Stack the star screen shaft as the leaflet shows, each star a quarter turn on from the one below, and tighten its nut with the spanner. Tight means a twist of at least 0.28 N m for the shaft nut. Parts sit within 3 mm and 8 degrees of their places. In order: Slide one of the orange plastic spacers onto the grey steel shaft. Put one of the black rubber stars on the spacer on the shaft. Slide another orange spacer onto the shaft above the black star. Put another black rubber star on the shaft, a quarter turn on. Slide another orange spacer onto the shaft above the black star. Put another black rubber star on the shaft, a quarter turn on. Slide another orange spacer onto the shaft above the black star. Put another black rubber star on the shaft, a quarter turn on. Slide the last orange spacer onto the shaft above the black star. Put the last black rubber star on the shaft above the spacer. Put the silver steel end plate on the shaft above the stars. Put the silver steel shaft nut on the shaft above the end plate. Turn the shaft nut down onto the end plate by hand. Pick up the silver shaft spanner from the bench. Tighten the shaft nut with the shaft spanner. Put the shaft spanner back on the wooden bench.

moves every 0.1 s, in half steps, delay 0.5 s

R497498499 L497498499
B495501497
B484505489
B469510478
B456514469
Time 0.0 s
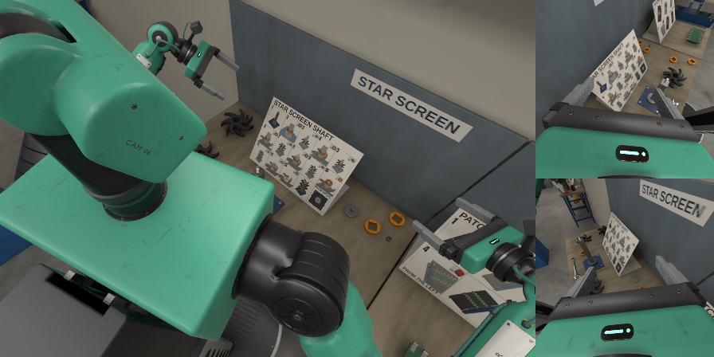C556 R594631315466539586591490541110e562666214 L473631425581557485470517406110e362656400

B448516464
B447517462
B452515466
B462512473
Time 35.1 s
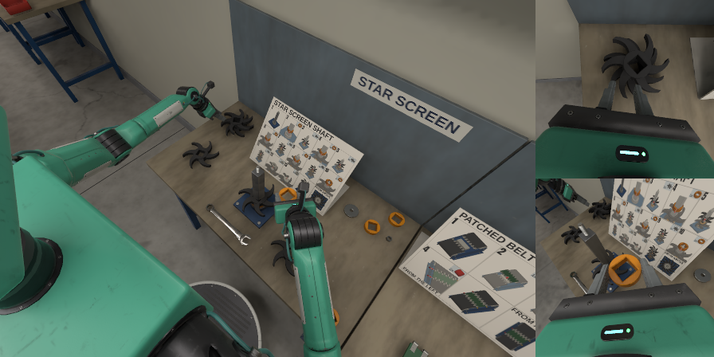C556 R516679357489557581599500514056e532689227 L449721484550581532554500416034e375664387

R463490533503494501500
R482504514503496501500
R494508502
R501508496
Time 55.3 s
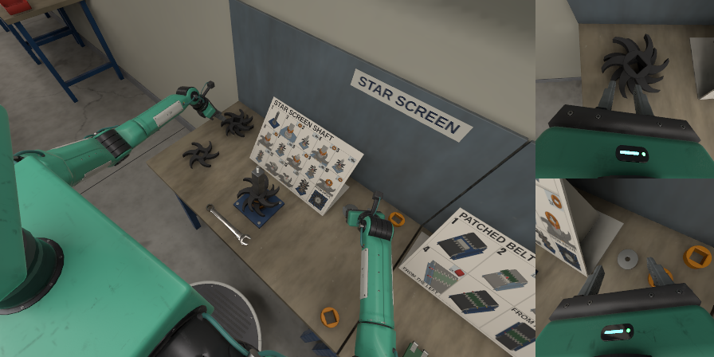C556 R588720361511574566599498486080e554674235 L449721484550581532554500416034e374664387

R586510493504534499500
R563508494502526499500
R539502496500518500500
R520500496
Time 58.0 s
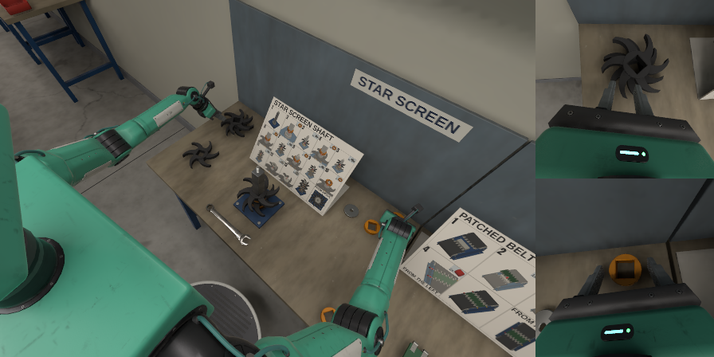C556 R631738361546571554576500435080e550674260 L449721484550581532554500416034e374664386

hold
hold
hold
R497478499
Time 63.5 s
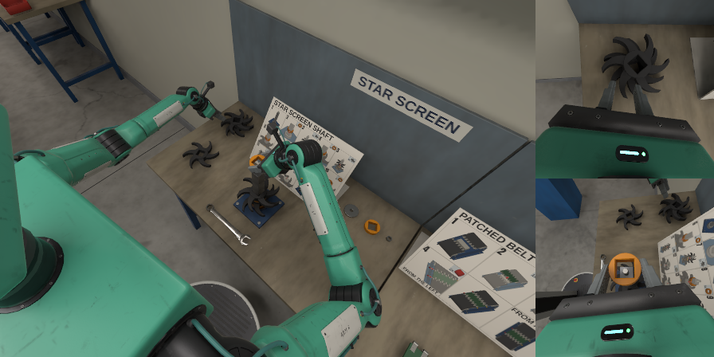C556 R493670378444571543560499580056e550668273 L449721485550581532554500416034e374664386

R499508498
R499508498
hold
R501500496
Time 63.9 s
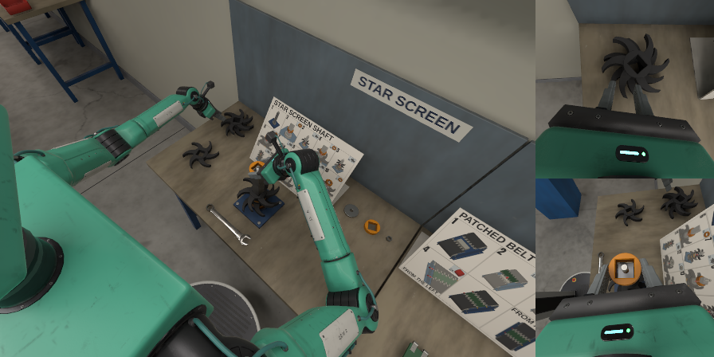C556 R493678378444571543560499580056e549671271 L449721485550581532554500416034e374664386

hold
hold
R499514498
R499532498e487516492
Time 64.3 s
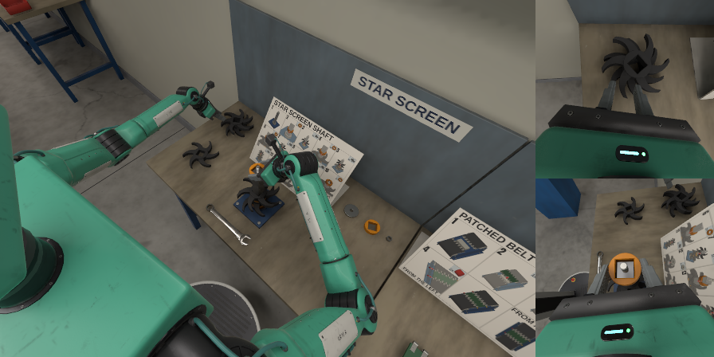C556 R492681379444571543560499580056e548672270 L449721485550581532554500416034e374664386

R501552496
R501564496
R501576497
R499578498
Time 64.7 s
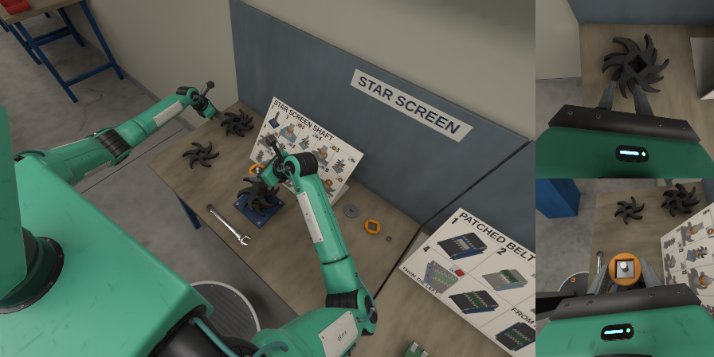C556 R493681378444571543560499580056e548672270 L449721485550581532554500416034e374664386

R501572497
R501558497502500499500
R501540496
R501524497
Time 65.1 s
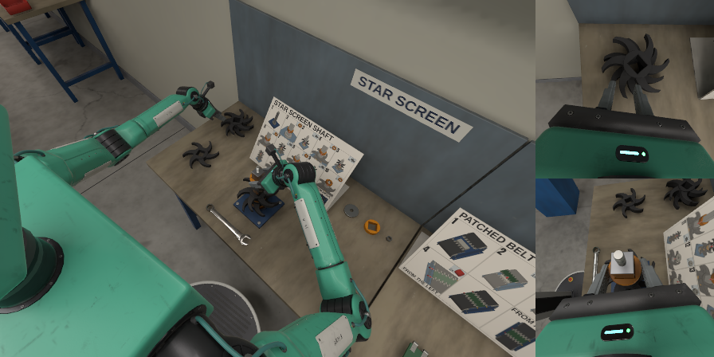C556 R493693378444571543560499580056e546675267 L449721485550581532554500416034e374664386

R501510497
hold
hold
R499502498500500500516
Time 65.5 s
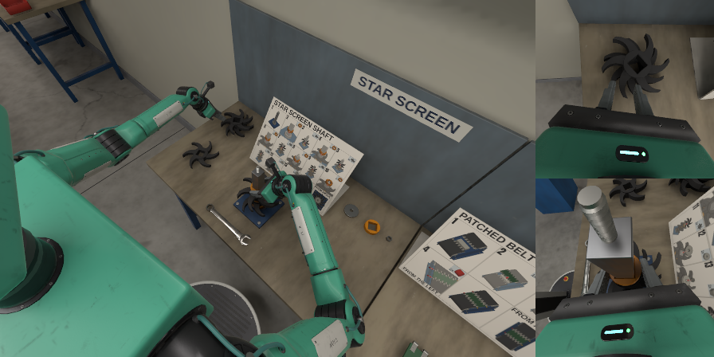C556 R493708379444571543560499580056e542679264 L449721485550581532554500416034e374664386

hold
hold
hold
hold
hold
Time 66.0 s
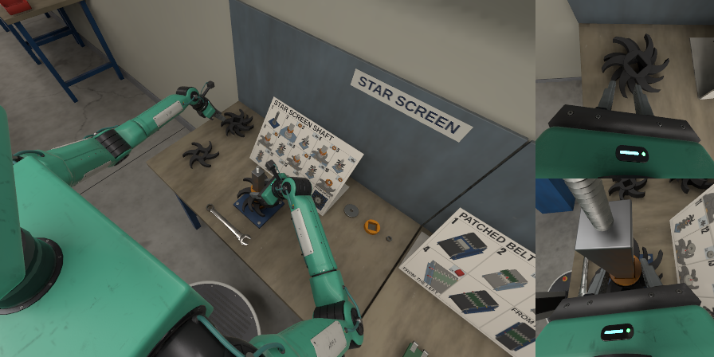C556 R493710379444571543560499580056e542680263 L449721484550581532554500416034e374664387

hold
R511484488 L509512503
R523468480 L518526509
R537454471e524488477 L517536507
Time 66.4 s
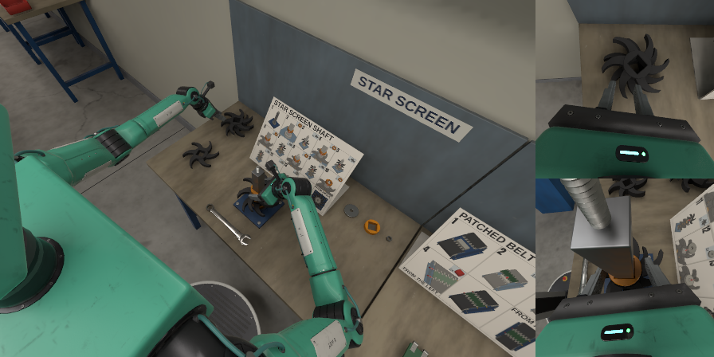C556 R493710379444571543560499580072e542680264 L449721485550581532554500416034e374664387

R541448465 L509538503
R534456470 L502536499
R522468478 L501526497
R511482488 L499514496
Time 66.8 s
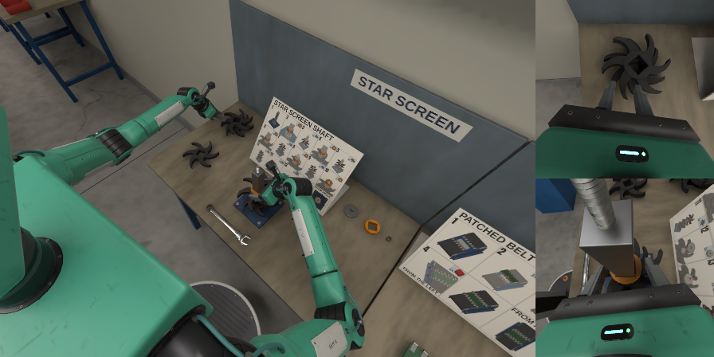C556 R494708377444571543560499580072e542680263 L450723485550581532554500416034e376664387

hold
L499498496
L499498496500500500466
hold
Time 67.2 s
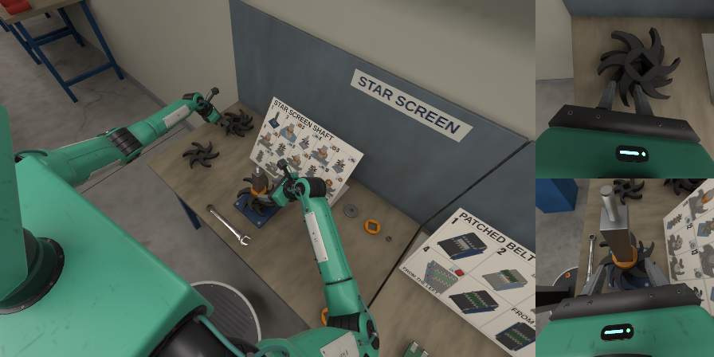C556 R502699372444571543560499580072e548676258 L452731487550581532554500416034e384663388

hold
hold
hold
hold
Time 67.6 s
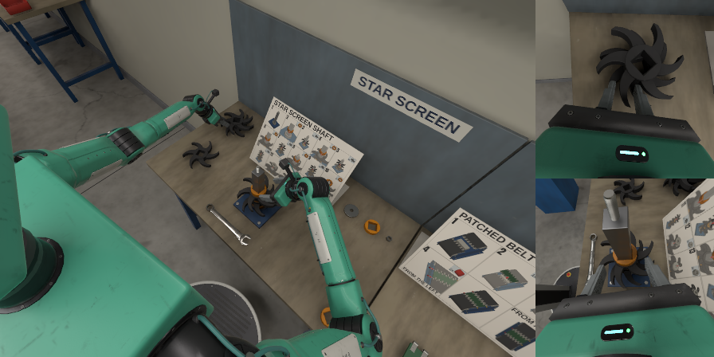C556 R503698371444571543560499580072e550676257 L452732487550581532554500416034e385663387

hold
hold
L501494497
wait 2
R515502495500508500500 L501474496
R531508492498514501508 L499452492502502499500
R551514488497522499500 L500432475502506499500e458508493
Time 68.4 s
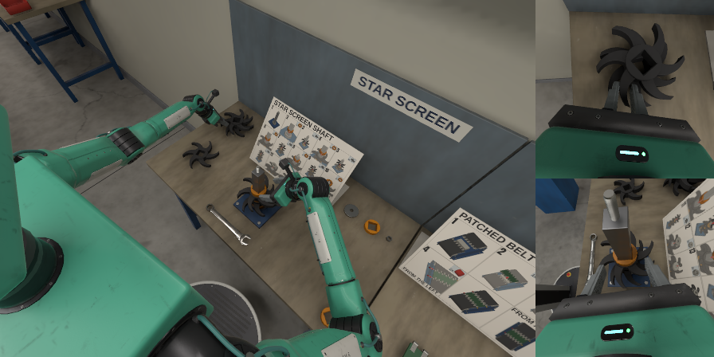C556 R502698371444571543560499580072e550676257 L452732487549581532554500416020e385663387

R565518485496530499500 L503422451499510498500
R577520483496536499500 L505420431499512498500
R580520482496536499500 L507426420499514498500
R581522484497536499500 L509430413499516498500
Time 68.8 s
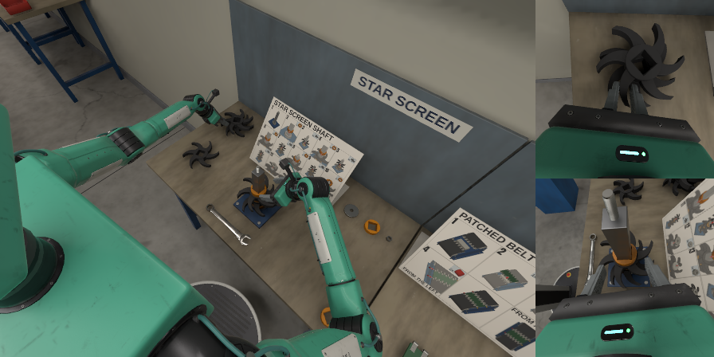C556 R504698371445571544561499579072e550676256 L452731487549581532554500416020e384663388

R583524483497536499500 L509430411500516500500
R580522482496536499500 L509432413500516500500
R580522482496536499500e496506474 L509430413499516498500e463498489
R581522484496536499500 L507430413499516498500
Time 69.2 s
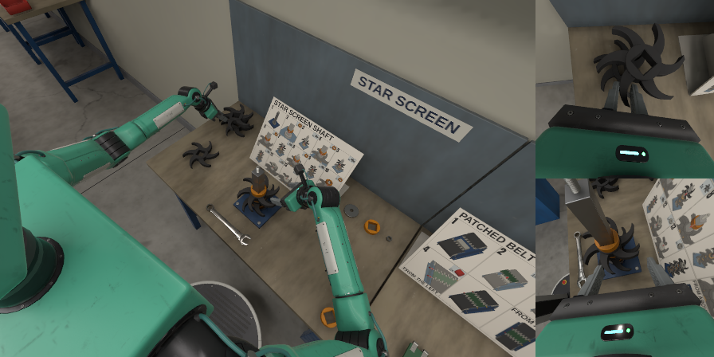C556 R517702369455572552576501565080e552675248 L453716478551581529549500413020e371665385

R580524482496538499500 L507430411499516498500
R580520482496538499500 L509430413497516499500
R582522479496536499500 L509432413498516501500
R582522479495536497500 L512432410500518500500
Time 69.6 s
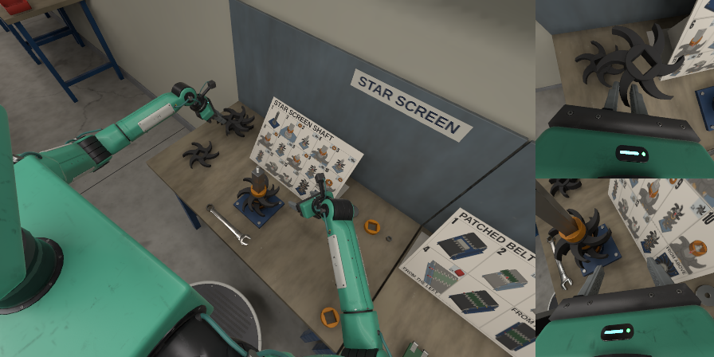C556 R534707366470574560590502543080e553675239 L455703459554581524539501408020e358665381

R582522481497536497500 L514434409499518498500
R580522480497536499500 L517436410499516498500
R582522479496538499500 L521436409499516498500e513498506
R580522480496536499500 L527440409499516498500e526502508
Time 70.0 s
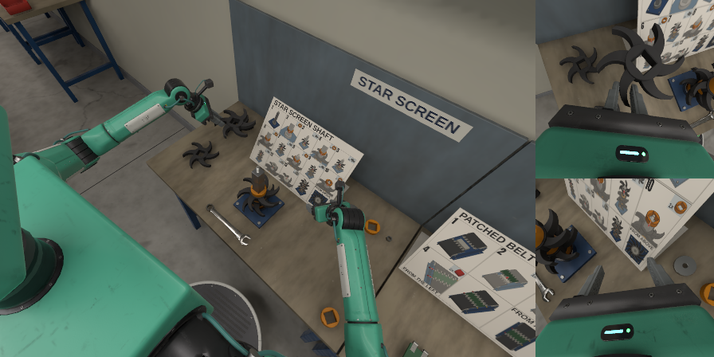C556 R552712362487576564599504516080e552676234 L457689441557581517528500404020e350664380

R582522479496536499500 L535444408497518499500
R581522478495536497500 L544450410498518501500
R579520478495536497500 L551456412500516500500
R575518479496534499500 L555464412499516498500
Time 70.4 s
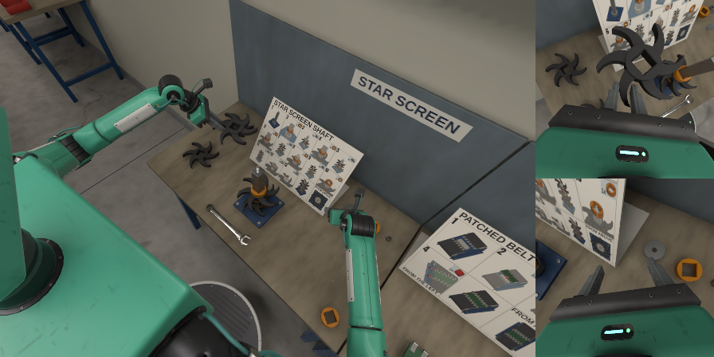C556 R570717359504578563599503490080e551677232 L460675422558581510517501401020e347661381

R567516480496532499500 L556472414499516498500
R551512483497524499500 L546504434499512498500
R532506489499516498500 L528536457499508498500e525530481
R513502496499508498500 L512544479
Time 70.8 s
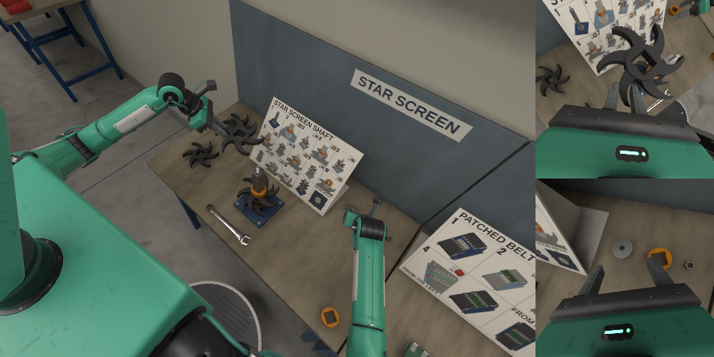C556 R587722355520580556593502464080e550678234 L467664404559581503505500400020e354661383

L501532491499502498500
L497518499
L497510499
hold
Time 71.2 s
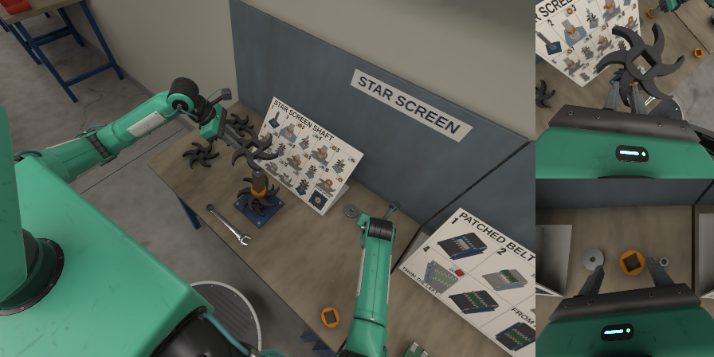C556 R601726351532582548583501444080e549678237 L479660387559581497494501400020e367663385

L497498499
hold
hold
hold
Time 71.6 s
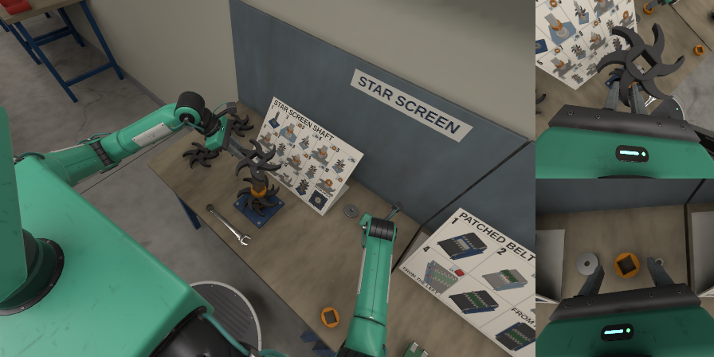C556 R603727351534582547581500441080e549679238 L481668385559581496492500400020e366668382

hold
hold
R498496501 L497500499
hold
hold
L497496499
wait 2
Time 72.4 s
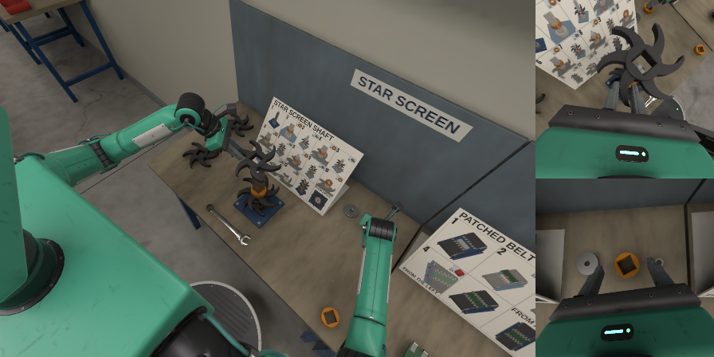C556 R603727351534582547581500441080e549679238 L481669385559581496492500400020e366668382

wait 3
L503510495497500499500
L506524492497498499500
L504536492
L501540496
L497532499
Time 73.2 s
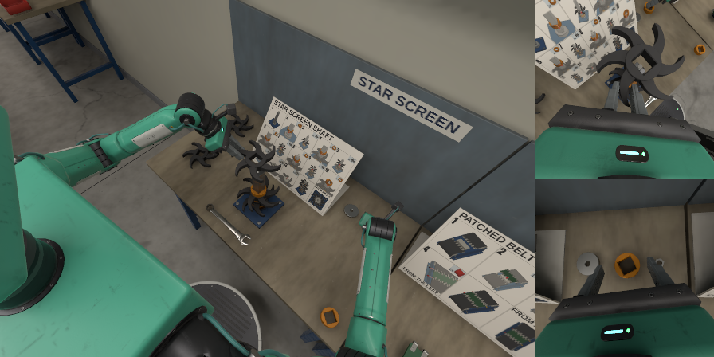C556 R603727351534582547581500441080e549679238 L481669385559581496492500400020e366668382

L497520499
L497514499
L497510499
hold
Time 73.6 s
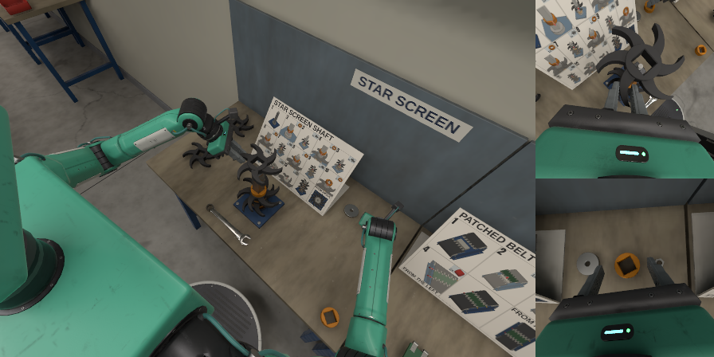C556 R603727351534582547581500441080e549679238 L482674384559580495493499400020e365670380

L496502499
L497500497
R497498499 L499502496
L499502498501500502500
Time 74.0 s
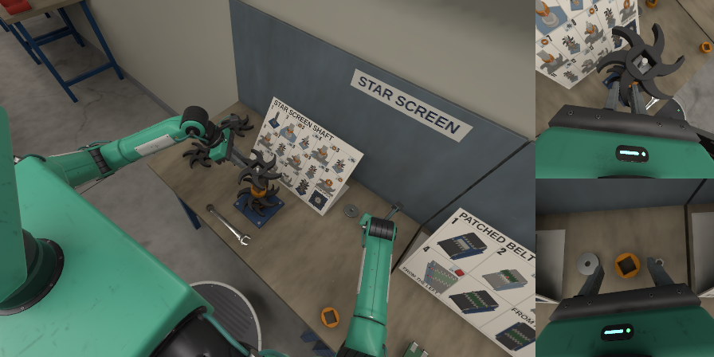C556 R603727351534582547581500441080e549679238 L482679384559580495493499400020e364671378

L500502500
hold
L499502503
L498500501
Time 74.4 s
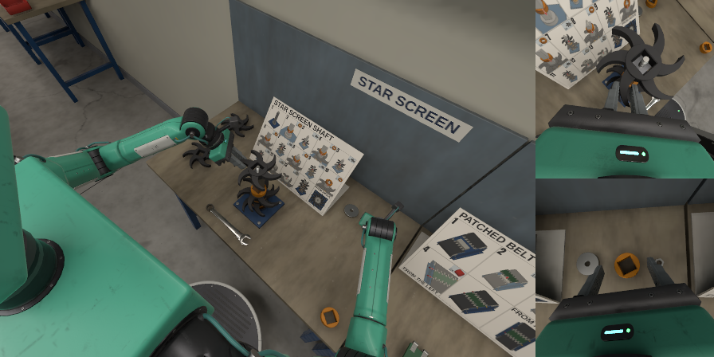C556 R603727351534582547581500441080e549679238 L482680384560580495493499400020e363672377

L497500499
hold
L497500499
hold
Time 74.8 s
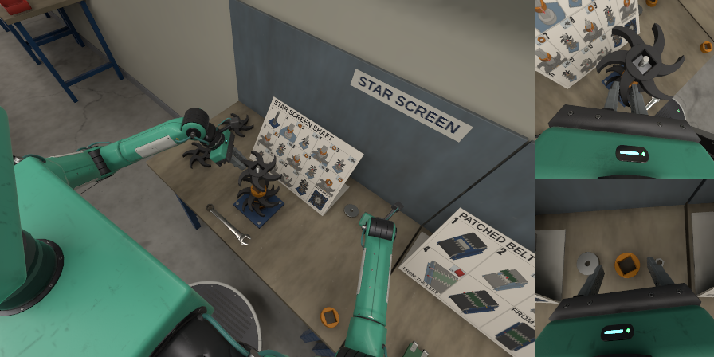C556 R603727351534582547581500441080e549679238 L482681384559581495493499400020e363672377

hold
L497512499
L497528499
L497546499
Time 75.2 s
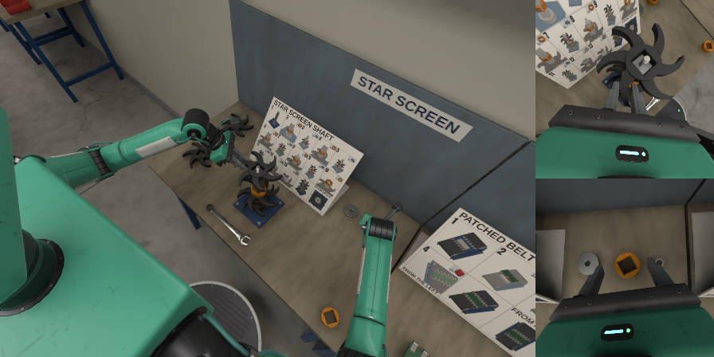C556 R603727351534582547581500441080e549679238 L482682384559581495493499400020e363672377

L497554499
L497558499
L498558501
L497554499
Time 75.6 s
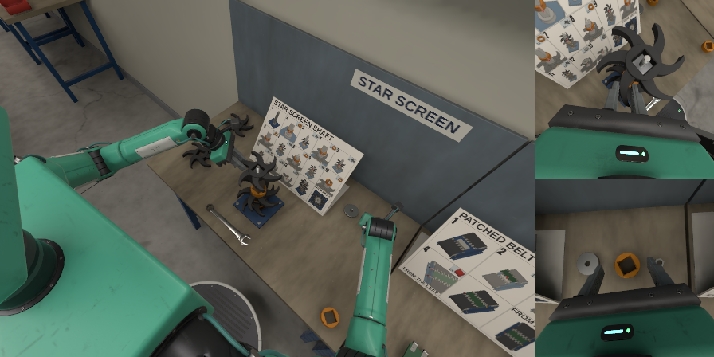C556 R603727351534582547581500441080e549679238 L482683384559581495493499400020e363672377

L497550499
L497536499
L497522499
L497508499
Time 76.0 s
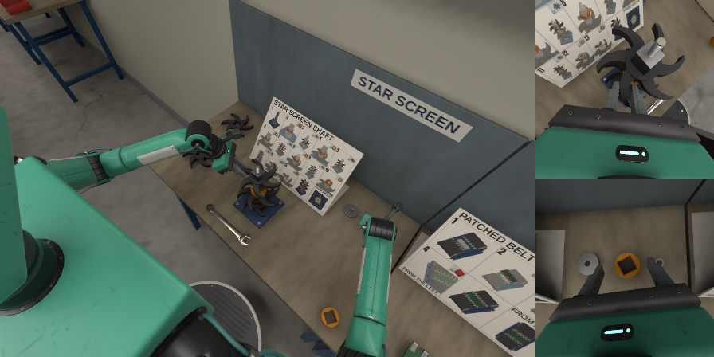C556 R603727351534582547581500441080e549679238 L482694384559581495493499400020e361675373

L497502499
hold
hold
L498500501500500500516
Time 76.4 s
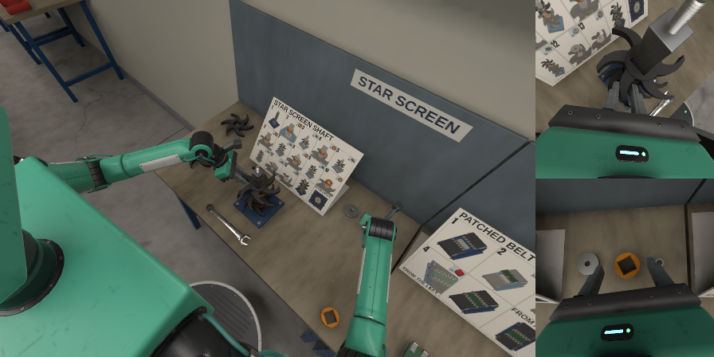C556 R603727351534582547581500441080e549679238 L482705384559581495493499400020e359677369

hold
L499498498
hold
hold
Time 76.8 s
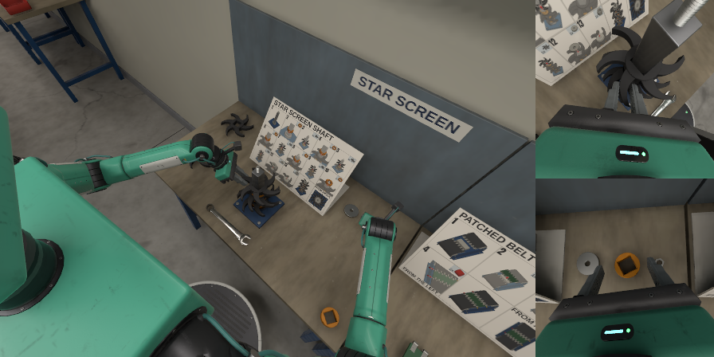C556 R603727351534582547581500441080e549679238 L482706384559581495493499400020e359678369

hold
R506512504500502500500 L489486499
R512528511 L481474500
R509538510 L472464503e483488506
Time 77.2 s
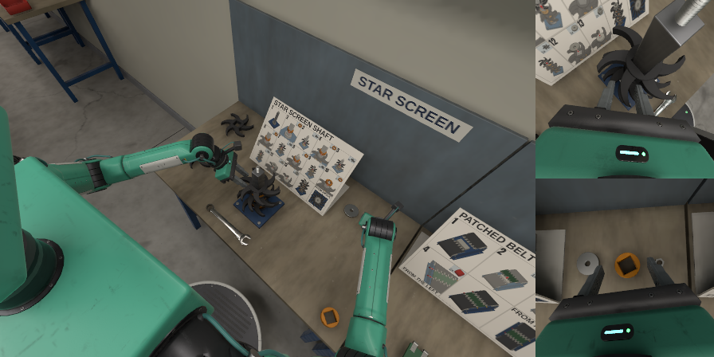C556 R603727351534582547581500441080e549679238 L482706384559581495493499400036e359678369

R504538505 L469458502
R500534500500502500500 L473464501
R499526498 L481472500
R499514498 L489486499
hold
